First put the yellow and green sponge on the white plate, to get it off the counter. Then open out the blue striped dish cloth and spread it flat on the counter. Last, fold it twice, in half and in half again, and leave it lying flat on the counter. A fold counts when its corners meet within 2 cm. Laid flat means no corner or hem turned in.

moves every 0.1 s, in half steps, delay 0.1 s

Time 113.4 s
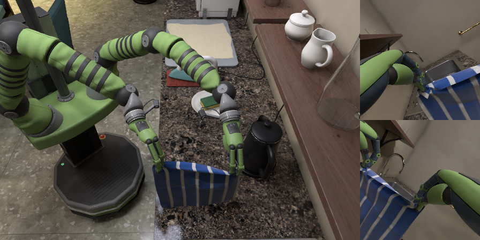C549 R485677359524581447533442426000t509539645i523540644m509551648e375609429 L544679356510585449488552585000t513464646i522455642m506452643e477641479

R494534560e507502529 L503532557510510498500
R493536562500498500500e510502532 L503536559511512499500
R493540562500498500500 L503536562511512499500
R493542565500496500500 L503538565511512499500
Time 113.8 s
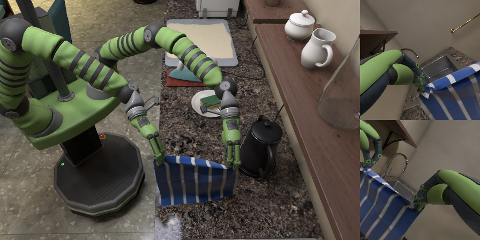C549 R485683368525581447534442426000t509539645i523540644m509551648e376609434 L544685364507588453493548588000t513464646i522455642m506452643e479639484

R494544567 L502538567513512497500
R495542569 L502540567513514497500
R496544571499498502500 L502540567513514497500e517500532
R498546571497496500500 L502544569513514497500
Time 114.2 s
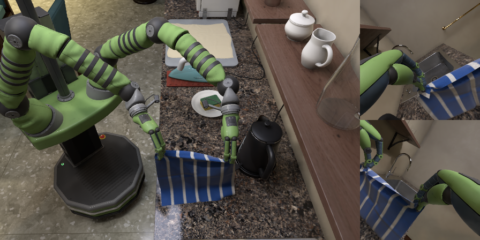C549 R484690378526581447535441427000t509538645i523540644m509551648e378610438 L544692375505591458500542591000t513464646i522455642m506452643e481637490

R496550571 L504546571513514497500
R496550571 L501546571513514497500
R494548570500498500500 L499544564511514499500
R494536552 L499532548508510499500
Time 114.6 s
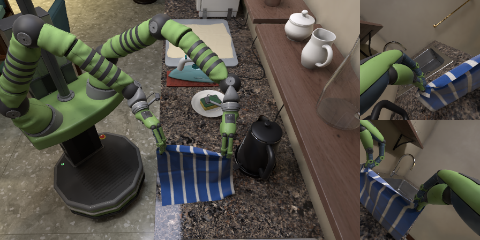C549 R485697389527580447536440428000t509538645i523540644m509551648e381611444 L544699386503593464507536593000t513464646i522455642m506451643e483636495

R495520532500498500500 L500516528506506499500
hold
hold
hold
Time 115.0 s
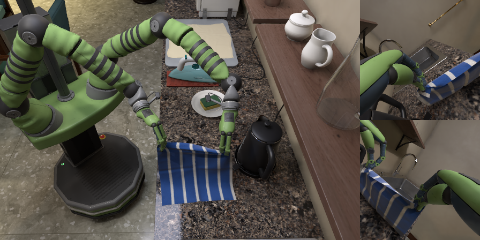C549 R485701394527580447536440429000t509538645i523540644m509551648e383613447 L544703390501594467511533594000t513464646i522455642m506451643e484636498

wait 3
R494508511 L500504510501502498500
R493516521 L500512518504504498500
R495524532 L500520528507506498500
R495528537 L500524534507506498500
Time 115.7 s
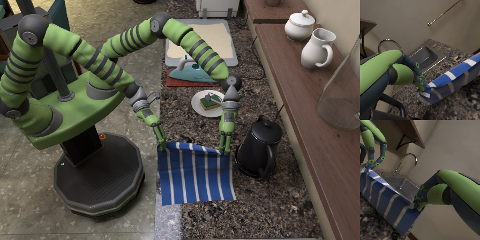C549 R485702395527580447536440429000t509538645i523540644m509551648e384613447 L544704392501595467512532594000t513464646i522455642m506451643e484636498

R496532543 L499526536508508496500
R496534546 L499530538510508498500
R496538549 L498532540510510498500e501504498
R496540551 L500536541510510498500
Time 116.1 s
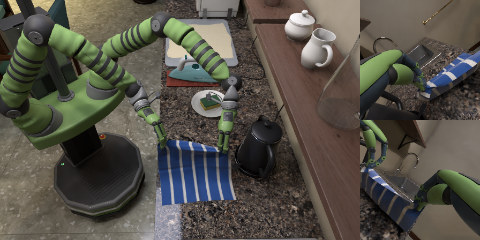C549 R485707400527580447536440429000t509538645i523540644m509551648e386615451 L544708397501596471516528595000t513464646i522455642m506451643e485636499

R495542553498500499500 L500536544510512498500
R494542555 L500536544510512498500
R495542556 L502538548511512499500
R494544557 L501542550513512497500
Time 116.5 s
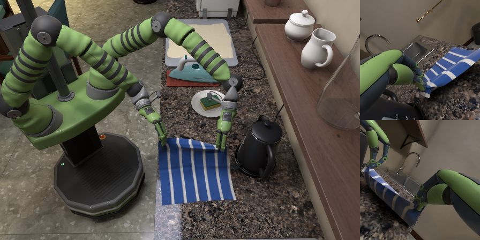C549 R485713408528580446536440429000t509538645i523540644m509551648e389618455 L544714404500597476521523595000t513463646i522455642m506451643e485637500

R494544557 L499542551513512497500
R494546560500498500500 L499542551513512497500e502504494
R494544560 L501542550513512497500e502506491
R494544560 L502540548513512497500
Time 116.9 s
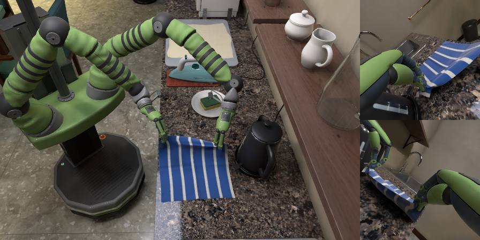C549 R485720417528580446536439429000t509538645i523540644m509551648e393622461 L544721412499598483528517595000t513463646i522455642m506451643e486637501

R493544559 L502540548513512497500
R493544559e518534544 L502538548510512498500e505510494
R494542557 L502538548510510498500e502510488
R494540555 L502538545510510498500
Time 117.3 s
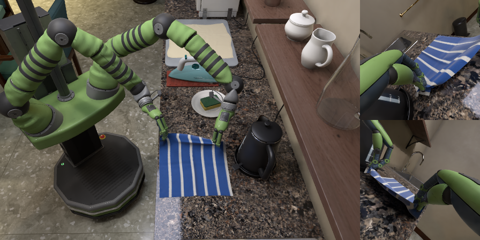C549 R484727426528579446536439429000t509538645i523540644m509551648e396627466 L544728420499599489534511593000t513463646i522455642m506451643e486638500

R494538552497500500500 L501536543511510496500
R495536550 L501534540510510498500
R495534547 L501532537510510498500m499510495
R494532542 L502530535510508498500
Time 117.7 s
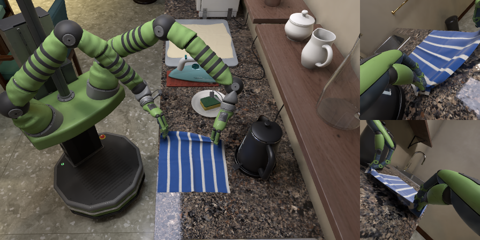C549 R484733433528579445536438430000t509539645i523540644m509551648e398632473 L544734427499600494539506592000t513463646i522455642m506451643e486639499

R495530537 L500526531508508496500e503510487
R495528535 L500522528507508498500e500508484
R494520526 L501514521
hold
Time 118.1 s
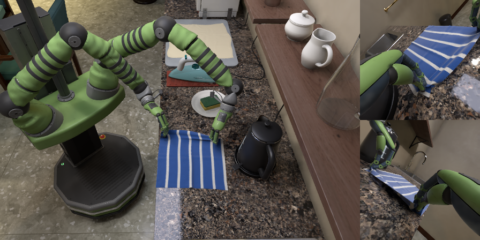C549 R485738439528579445536438430000t509538645i523540644m509551648e400636476 L544739432500600499543501590000t512463646i522455642m505451643e487640498

hold
hold
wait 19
R497498503504498501500 L502498501503502497500
R499498502507498504500 L505498504505506494500
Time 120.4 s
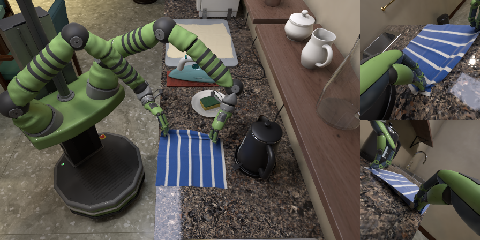C549 R485740441528579445536438430000t509539645i523540644m509551648e401637477 L544740434499600500545500590000t512463646i522455642m505451643e487641497

R502498501511498506500 L506500505508508494500
R503498500511500506500 L508500506508508494500e496508476
R503498500512500507500 L508500506508508494500e494510472
R503498500512500505500 L508500506508508494500e494508472
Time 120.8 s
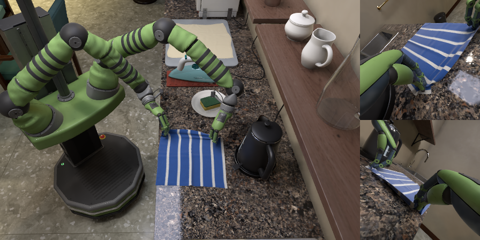C549 R485740441527581449538442428000t509539645i523540644m509551648e400636475 L545741435501600503547497588000t512463646i522455642m505451643e486641495

R500498500509498505500 L506500505e498508480
L503502503
L502504501
R495500503502500501500t508532493 L502504501i497514493
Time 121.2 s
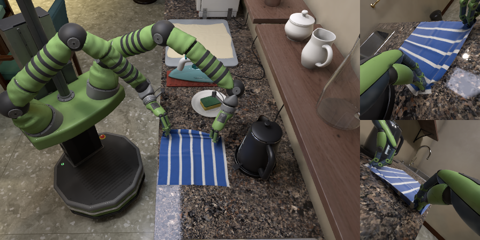C549 R486740441525584453539446425000t509539645i523540644m509551648e401634472 L546741436504600506550493586000t513462646i522455642m505451644e485642492

R493500502503500503500t507523496i496490493m497485491 L502504501t504480497i498509496m501508497
R493498505507500504500t506509499i498498498m497491494 L505502504t503495500i500501500m501503499
R493498505509500505500t506493501i500510500m498500496 L505502507t502507501i500493502m501497500
R493496505509500505500t506497500i499504500m498494495 L505500509t502506500i500495501m500499499
